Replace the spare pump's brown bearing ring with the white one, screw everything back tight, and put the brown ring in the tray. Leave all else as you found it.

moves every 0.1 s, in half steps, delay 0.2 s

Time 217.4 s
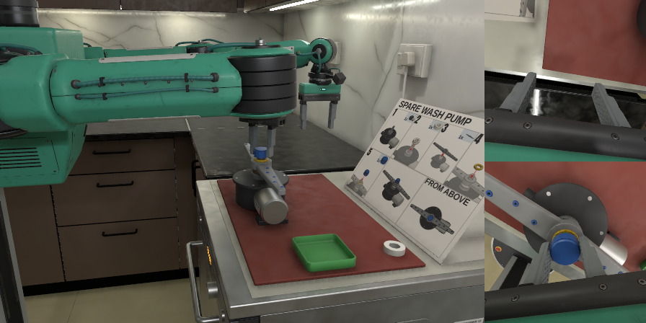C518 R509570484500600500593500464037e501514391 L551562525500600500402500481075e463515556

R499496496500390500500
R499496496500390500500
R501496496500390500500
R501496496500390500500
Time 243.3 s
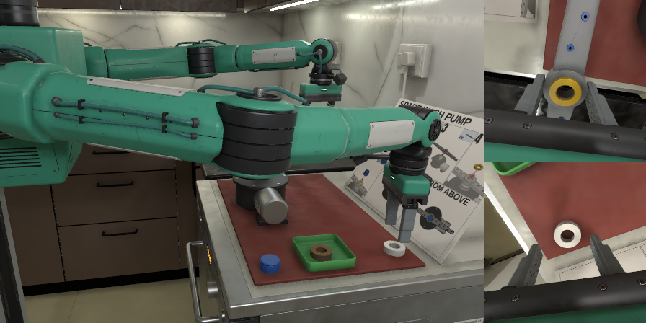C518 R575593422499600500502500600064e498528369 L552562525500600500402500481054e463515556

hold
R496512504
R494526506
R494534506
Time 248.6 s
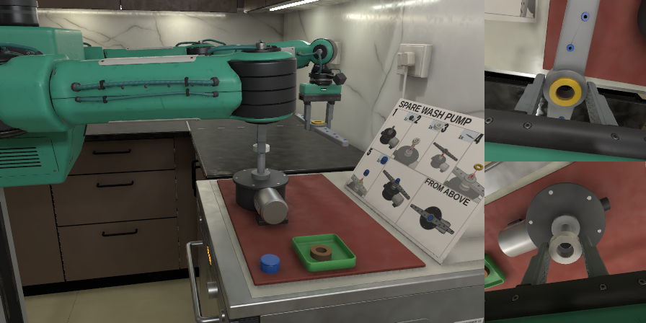C518 R508567484500600500502500600041e501515391 L552562525500600500402500481054e464515556

R497508500
R497510500
R499510499
R497510500
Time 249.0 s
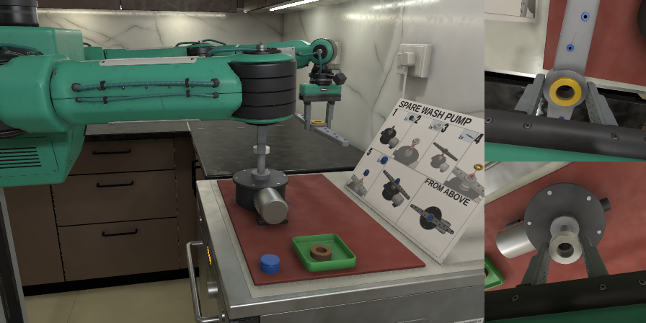C518 R508568484500600500502500600041e501516392 L552562525500600500402500481054e464515556

R496510501
R497508500
R496508499
R496510499
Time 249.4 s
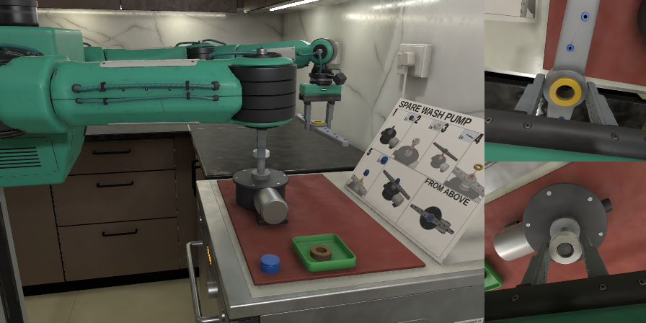C518 R508571484500600499502501600041e501517392 L552562525500600500402500481054e464515555

R497510500
R499508499
R499508499
R499508499
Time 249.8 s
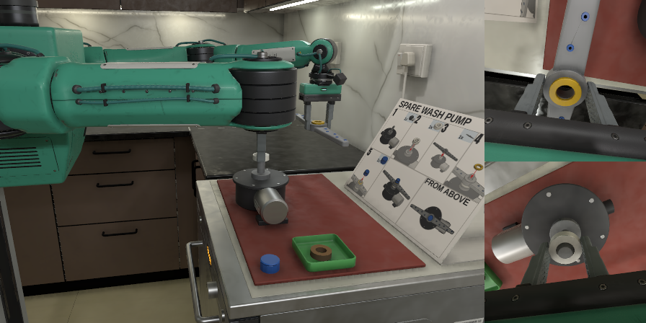C518 R508573484500600500502500600041e501518392 L552562525500600500402500481054e464515556

R499510499
R499510499
R499510499
R497510500
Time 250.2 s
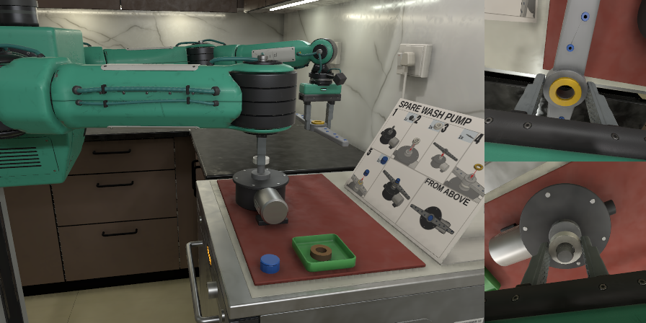C518 R508576484500600500502500600041e501519391 L552562525500600500402500481054e464515556

R497510500
R497510500
R497508500
R499508499
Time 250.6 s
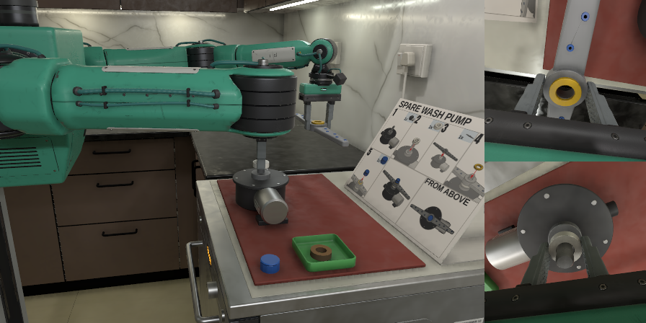C518 R508578484500600500502500600041e501521392 L552562525500600500402500481054e464515556

R499508499501500499500
R499508499
R497508497500500500519
hold
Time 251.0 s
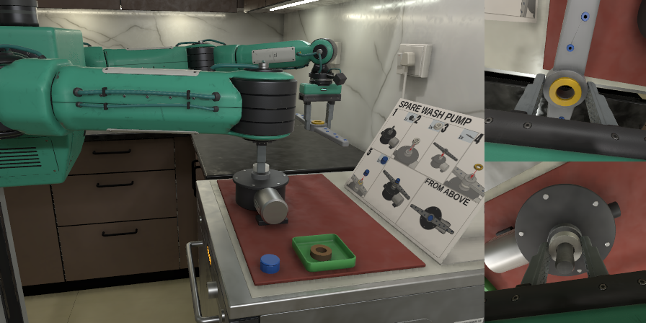C518 R508580484500600500502500600041e501522391 L552562525500600500402500481054e464515556

hold
hold
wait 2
R497476500
R499452501
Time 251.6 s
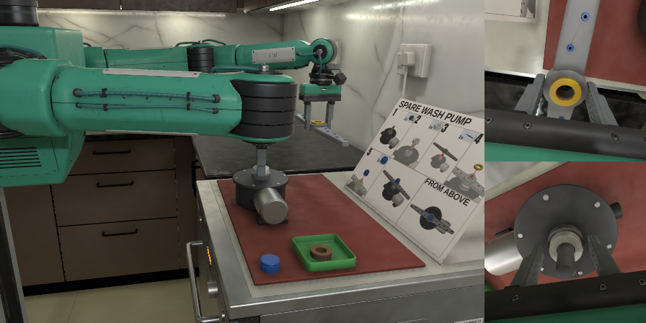C518 R508581484500600500502500600060e501522391 L552562525500600500402500481054e464515556

R499434501
R496432496
R496444473
R498462445 L496494499
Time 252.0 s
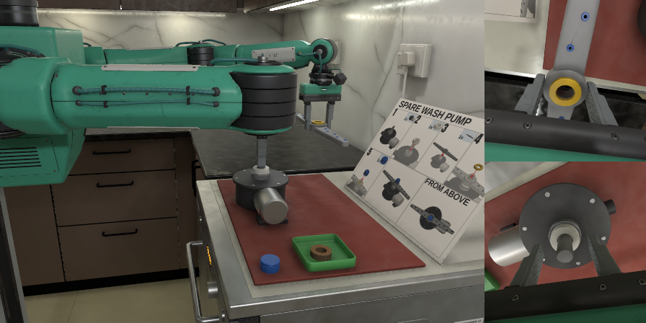C518 R508571484500600500502500600060e501516391 L552562525500600500402500481054e464515556

R501482411 L490482490
R498496385 L479466479
R495506371e473506379 L456458462
R495510369e463506374 L434460447
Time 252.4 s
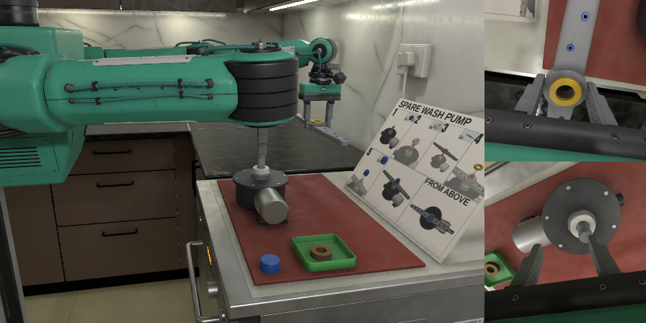C518 R509565470500600500502500600060e499515374 L551560524500600500402500481054e463514557

R496516370e455510377 L423472436
R497522371 L419486429
R500532374 L419498426
R499542378 L417504427
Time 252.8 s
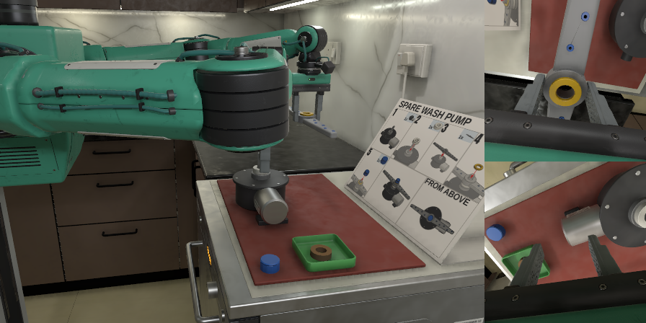C518 R508568443500600501502499600060e490516348 L538553512501600500402501481054e460512563

R498556385 L417510427
R499564398 L420514430
R498568425 L426522436
R497566452 L434528444
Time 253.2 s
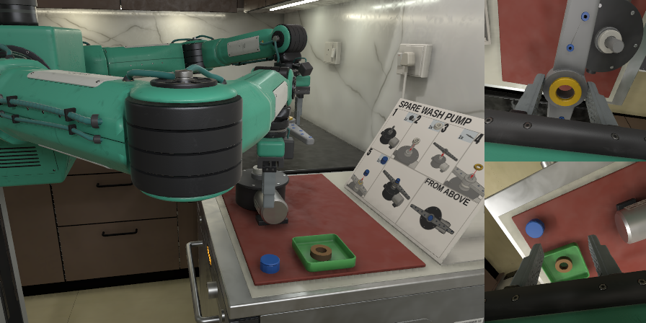C518 R509578417500600500502500600060e476522327 L521555496501600500402501481054e459514565

R498554476e487514487 L453534459
R500536492e499506499 L469536475
R499516499 L483530489
L491520497
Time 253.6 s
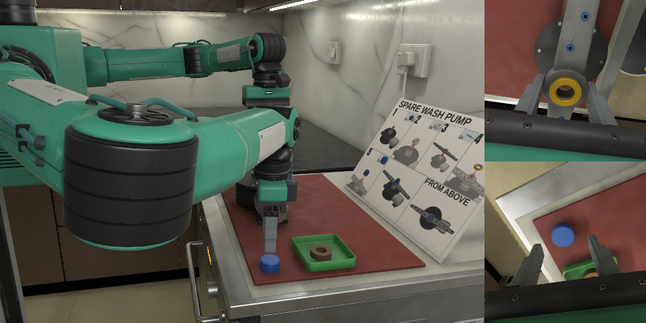C518 R509591407500600500502500600060e472525323 L509562485500600500402500481054e460518563

L494510500
hold
hold
R499498501
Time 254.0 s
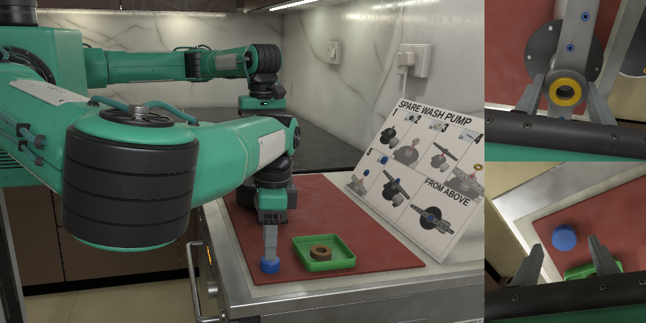C518 R509593407500600500502500600060e471525323 L508566484500600500402500481054e460520563

hold
hold
hold
R499498504 L499496504
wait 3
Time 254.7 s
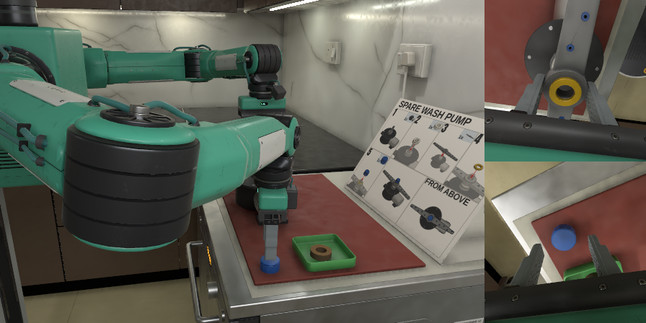C518 R509593408500600500502500600060e472526323 L508566484500600500402500481054e460520564

R497496500 L497498500
L499500499
L501502499
L500506500
L499508501
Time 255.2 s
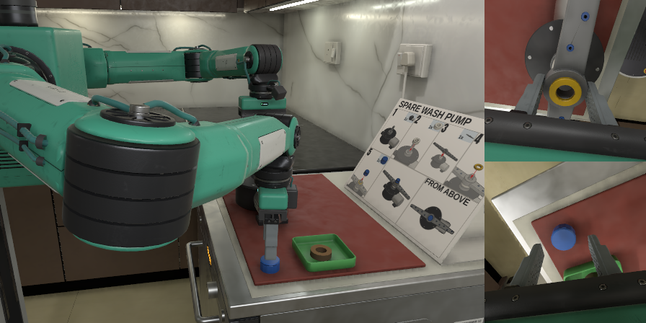C518 R509593407500600500502500600060e472525323 L508566484500600500402500481054e460520563

L497508503
L497508503
L497508500
L497508500
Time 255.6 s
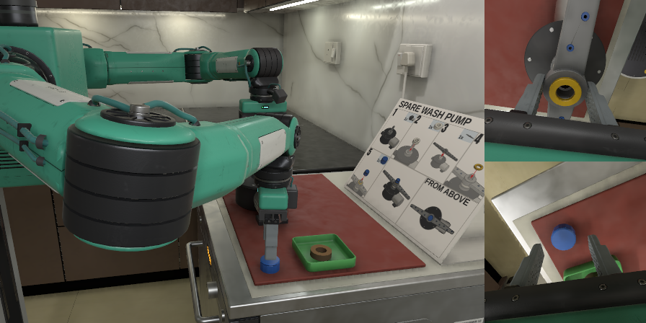C518 R509593407500600500502500600060e472525323 L509568484500600500402500481054e460521563

L497508500
L497508500
hold
hold
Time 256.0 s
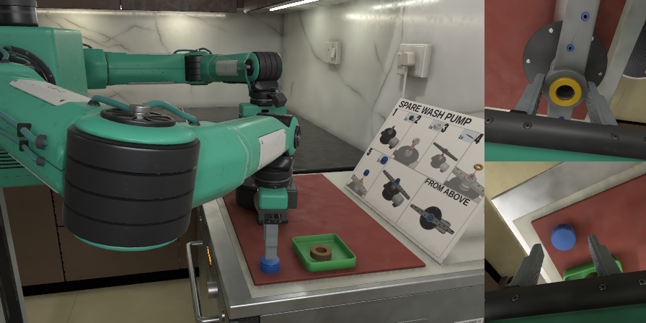C518 R509593408500600500502500600060e472525323 L509571484500600500402500481054e460522563

hold
R499512499 L497508500
R497528497 L497520500
R497534497 L497526500
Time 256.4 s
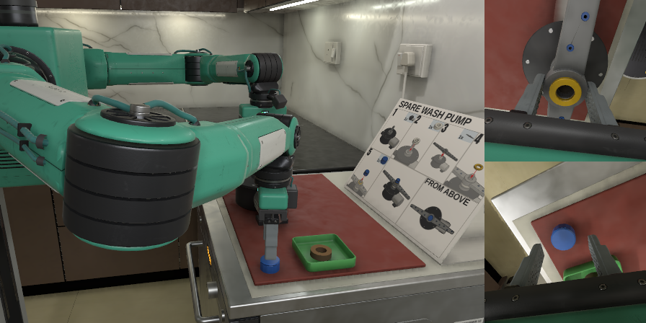C518 R509594407500600500502500600060e472526323 L509571484500600500402500481054e460523563

R499532499 L497524500
R500524500 L496520501
R499518501 L496516501
hold
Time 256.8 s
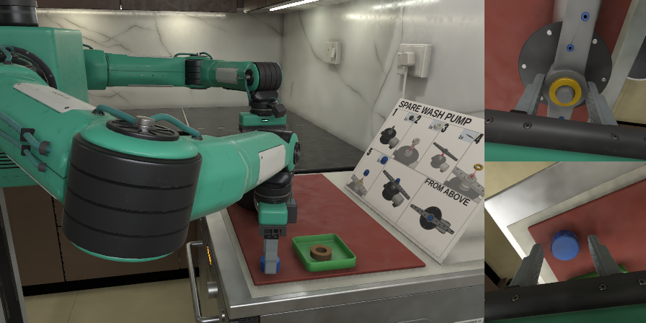C518 R509601407500600500502500600060e472528323 L509577484500600500402500481054e460526563

L497502500
hold
R499498501500500500460 L497502500500500500523
R497498500500500500460
R497498500500500500460
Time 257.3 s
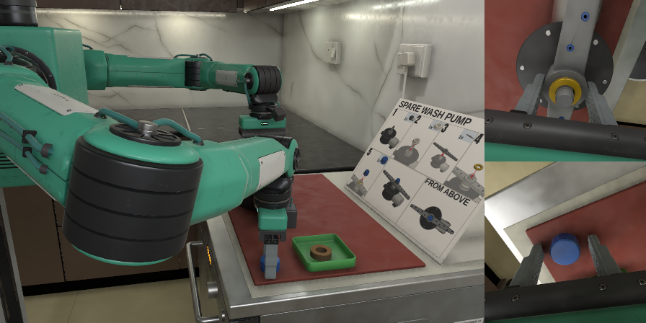C518 R509602407500600500502500600060e472529324 L508578484500600500402500481054e460526563

R499498501500500500463
hold
hold
hold
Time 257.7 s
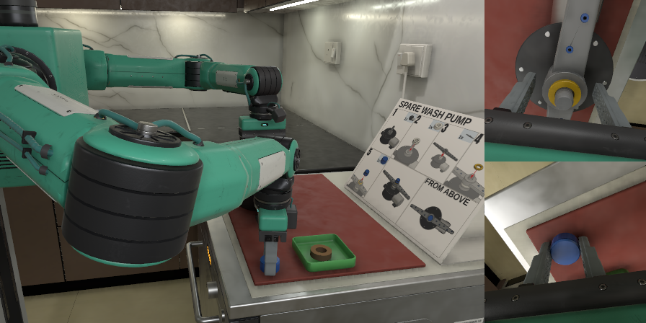C518 R509602407500600500502500600037e472529324 L508578484500600500402500481077e460526563

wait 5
R497478500 L497478503
R497456503 L499456504
R497430517 L500438506
R499412533500498500500 L506434511
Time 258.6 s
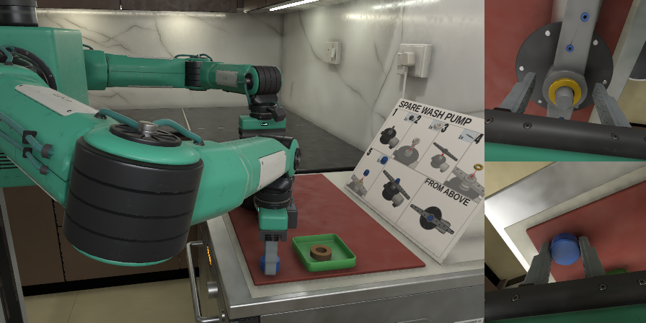C518 R509599407500600500502500600037e471528323 L509576484500600500402500481077e460524563

R499402555500482500500e537466536 L527444529
R496406575500464500500e551462556 L549464550
R497418595499446499500 L570480569
R497434603500434500500 L580490578
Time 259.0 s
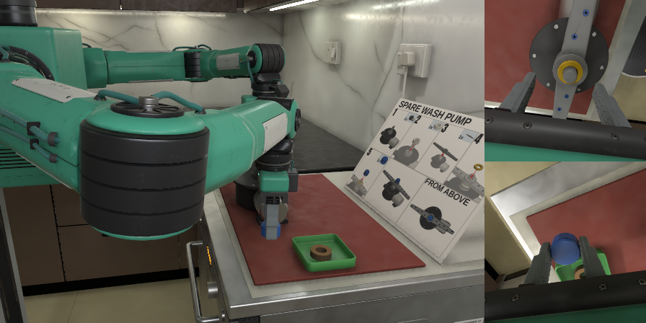C518 R509581415500600500493500600037e478521330 L513564488500600500402500481077e459518564

R500446609500426500500 L584500583
R501454616500422500500 L586504584
R498464622500422500500 L586504584
R497470623500426500500e546482613 L580502581
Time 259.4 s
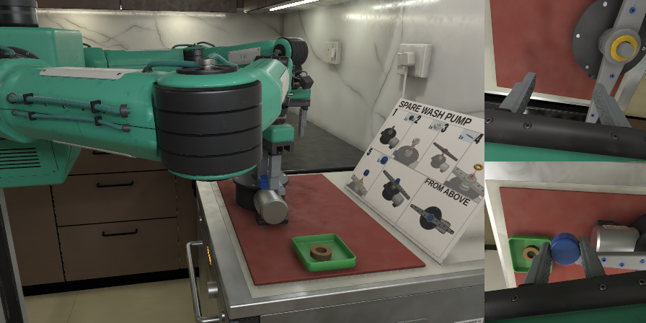C518 R509568437500600500446500584037e491516350 L530562505499600500402499481077e459518564

R498476622501434499500 L569500567
R498482619501446499500 L556498555
R497492606501466499500 L537496536
R497498592501486499500 L523494522
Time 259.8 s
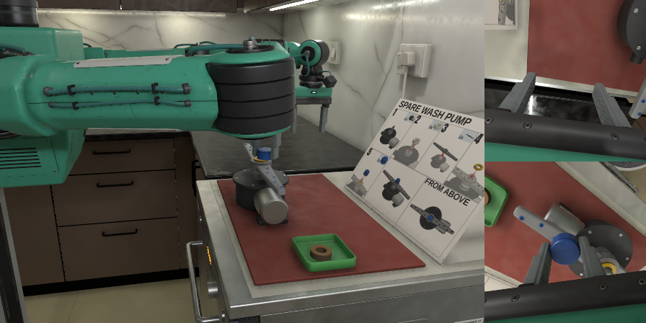C518 R509562464500600500411500546037e499513374 L546563521499600500402499481077e462517558

R498506571 L510496510
R499512550
R497518525
R497518509
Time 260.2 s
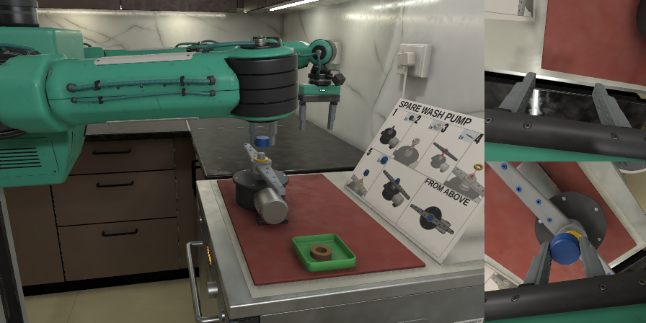C518 R509563482500600500407500536037e501514390 L551563525500600500402500481077e463516556

R499510499
R499502499
hold
hold
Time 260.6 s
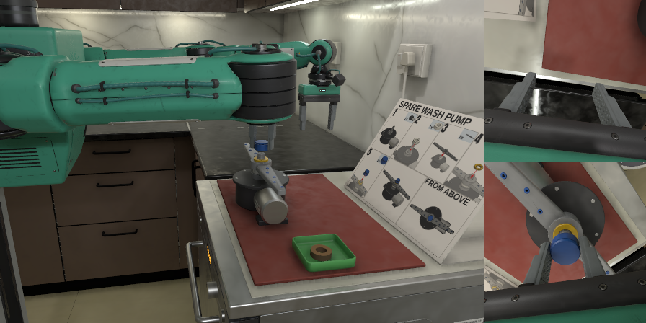C518 R509566484500600500407500537037e501515391 L551563525500600500402500481077e463516556

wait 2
R499498496 L497498497
hold
L497498497
hold
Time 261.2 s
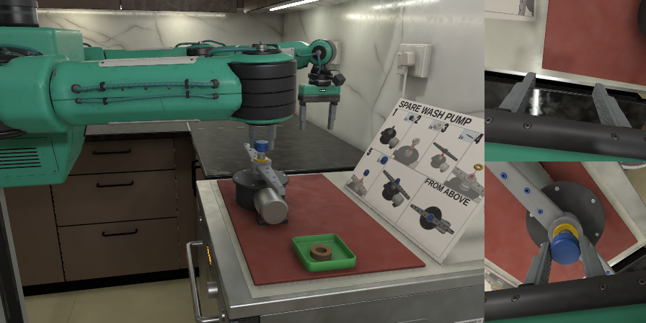C518 R509566484500600500407500537037e501515391 L551563525500600500402500481077e463516556

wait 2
R497500500
R497502500
R497506500
R497508500
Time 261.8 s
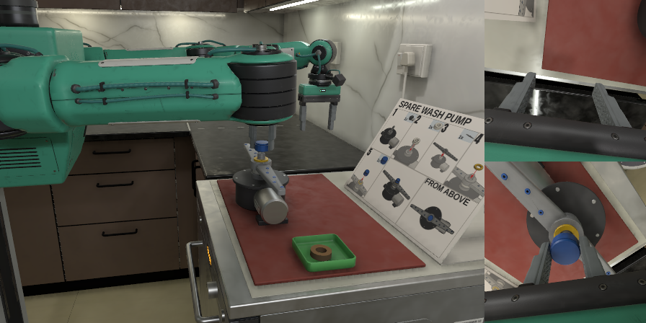C518 R509566484500600500407500537037e501515391 L551563525500600500402500481077e463516556

R497510500
R497508500
R497508500
R497508500
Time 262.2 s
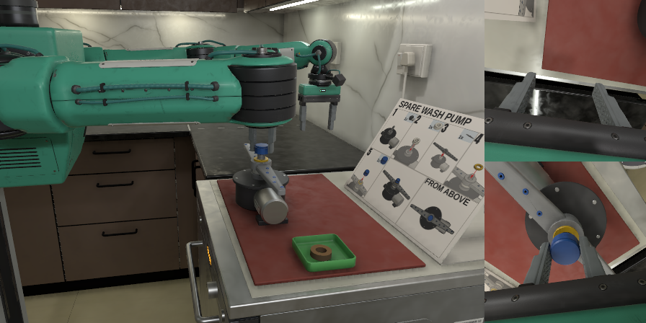C518 R509568484500600500407500537037e501516391 L551563525500600500402500481077e463516556

hold
R500502500
hold
hold
R500502500500518500500
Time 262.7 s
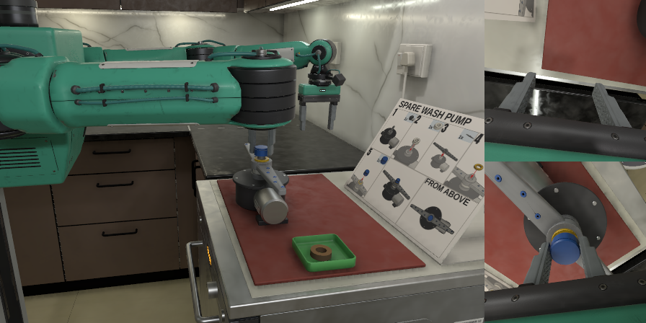C518 R509569484500600500407500537037e501517391 L551563525500600500402500481077e463516556

R500502500500542500500
R499502501500566500500
R499502501500586500500
R499502501500598500500e500496503
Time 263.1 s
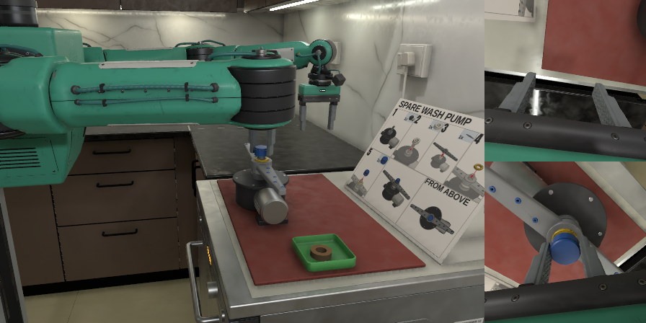C518 R508569484500600500421500561037e501517392 L551563525500600500402500481077e463516556

R497502500500606500500
R499502499500608500500
R499502499500608500500
R497502500500608500500
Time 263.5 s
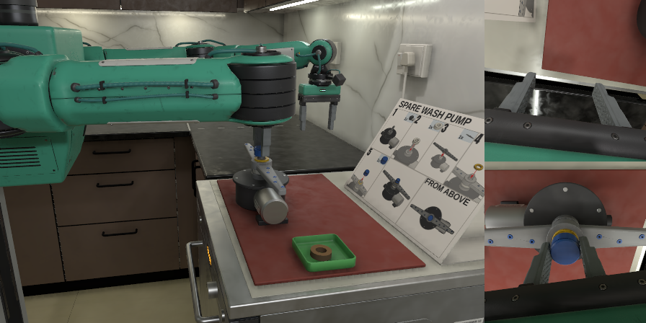C518 R508569484500600500483500599037e501516391 L551563525500600500402500481077e463516556

R497502500500608500500
R497502500500608500500
R497504500500608500500
R497504500500610500500
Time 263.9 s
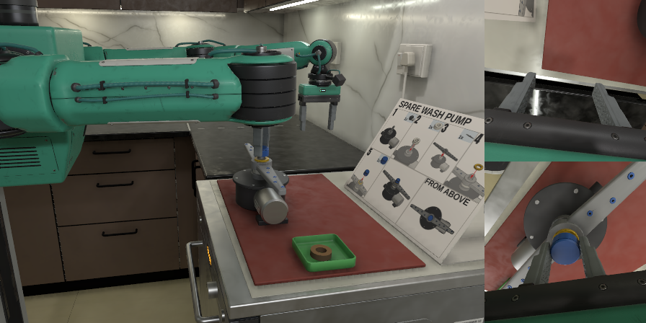C518 R509569484500600500558500581037e501516392 L551563525500600500402500481077e463516556

R497504500500608500500e500496506
R497504500500608500500
R497504500500608500500
R497504500500608500500
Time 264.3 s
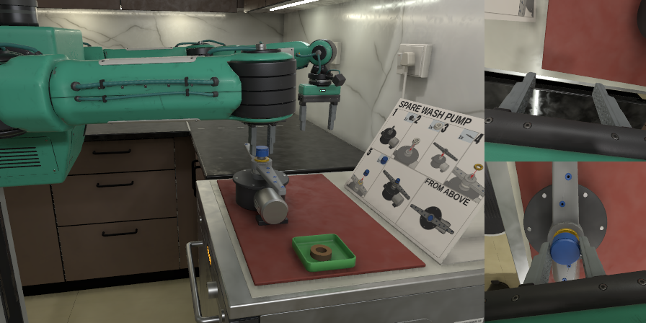C518 R509570484500600500599500515037e501514392 L551563525500600500402500481077e463516556

R497504500500608500500
R497504500500608500500
R497504500500606500500
R497504500500608500500
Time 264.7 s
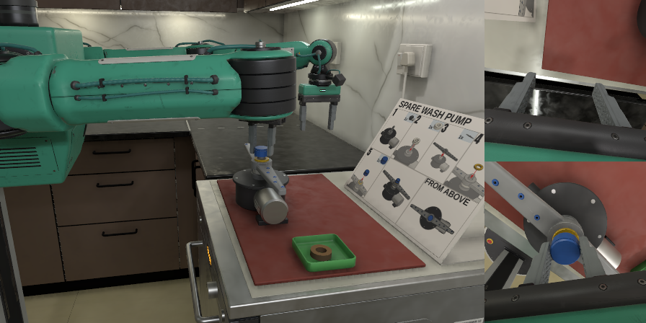C518 R509570484500600500580500440037e501514391 L551563525500600500402500481077e463516556

R497504500500608500500
R497504500500608500500
R497504500500608500500e500494506
R497504500500608500500
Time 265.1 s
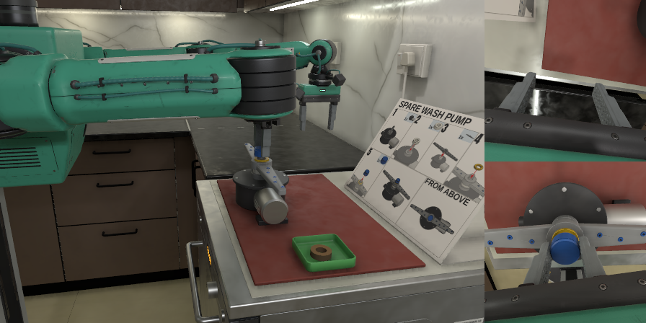C518 R509570484500600500514500401037e501514391 L551563525500600500402500481077e463516556

R497504500500608500500
R497504500500608500500
R497504500500608500500
R497504500500608500500
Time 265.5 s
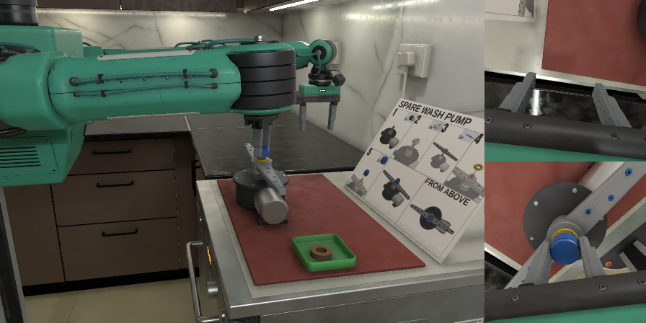C518 R509570484500600500440500420037e501512391 L551563525500600500402500481077e463516556

R497504500500602500500
R497504500500564500500
R497504500500524500500
hold
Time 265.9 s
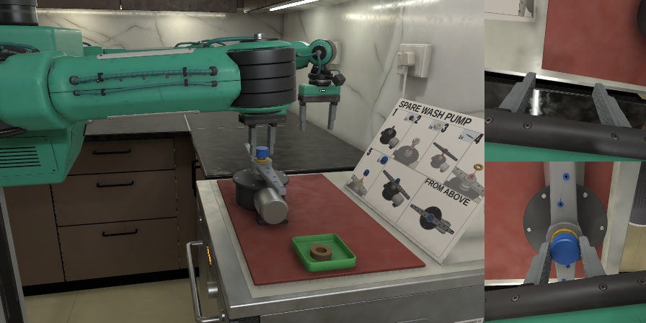C518 R509570484500600500403500475037e501511391 L551563525500600500402500481077e463516556

hold
R497498500
hold
hold
hold
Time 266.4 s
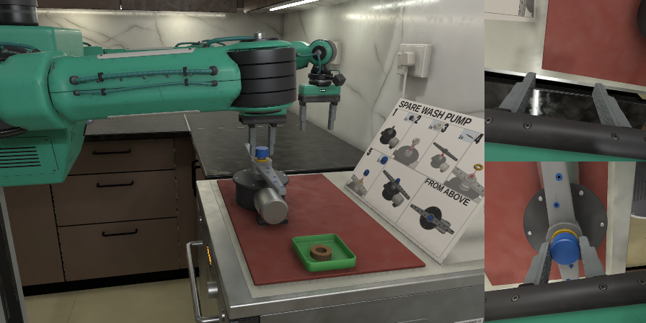C518 R509570484500600500403500477037e501511391 L551563525500600500402500481077e463516556

R497498500500500500514
hold
hold
hold
R499498499500498500500
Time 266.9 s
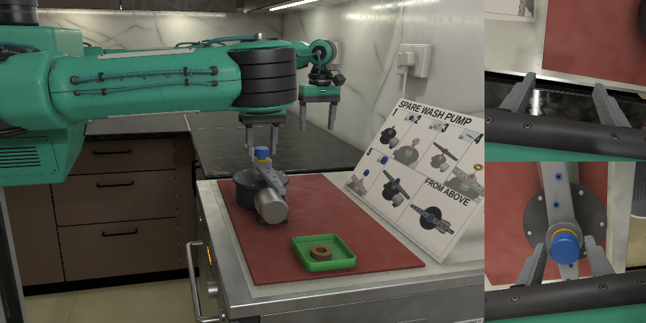C518 R508570484500600500403500477051e501511391 L551563525500600500402500481077e463516556

R499500499500466500500
R499502499500426500500
R499502499500402500500
R500500500500396500500
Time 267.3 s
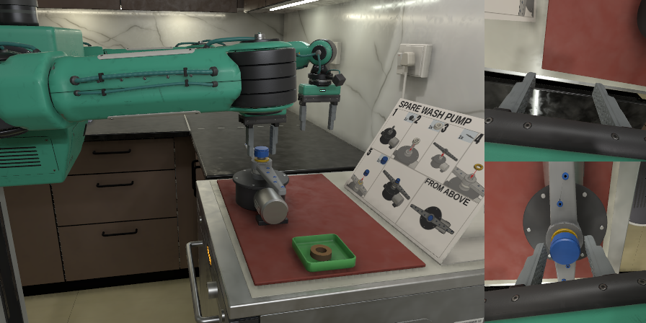C518 R509570484500600500412500452051e501512391 L551563525500600500402500481077e463516556

R499498499500396500500
R497498500500396500500
R497498500500396500500
R499498499500396500500
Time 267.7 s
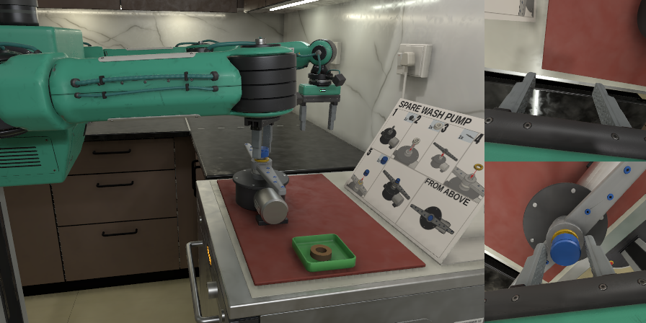C518 R509570484500600500470500404051e501513391 L551563525500600500402500481077e463516556

R499498499500398500500
R499498499500396500500
R497498500500396500500
R496498499500398500500
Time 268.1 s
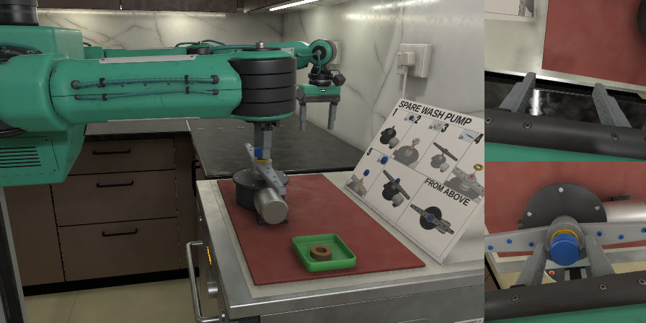C518 R509570484500600499545500411051e501515392 L551563525500600500402500481077e463516556

R497498497501396501500
R499498499501396501500e500500500
R499498499501396499500
R497498500501396499500
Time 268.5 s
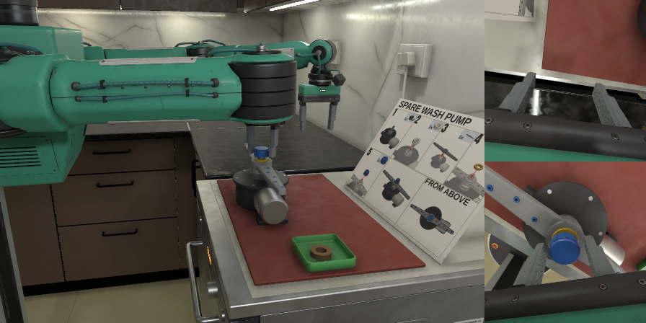C518 R509570484499600500594501467051e501515391 L551563525500600500402500481077e463516556

R497498500500396500500
R497498500500398500500
R497498500500396500500
R499498499500396500500
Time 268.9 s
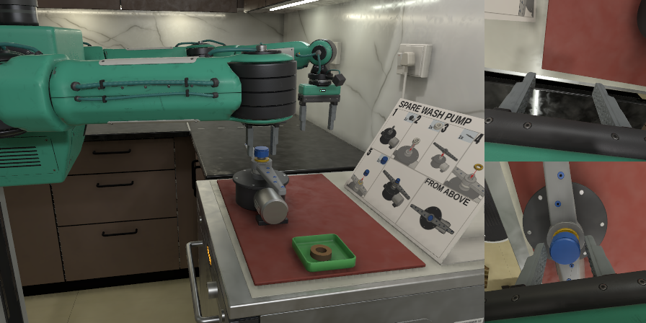C518 R509570484500600500591500542051e501516391 L551563525500600500402500481077e463516556

R499496499500396500500
R497496500500398500500
R497498500500398500500
R497498500500400500500
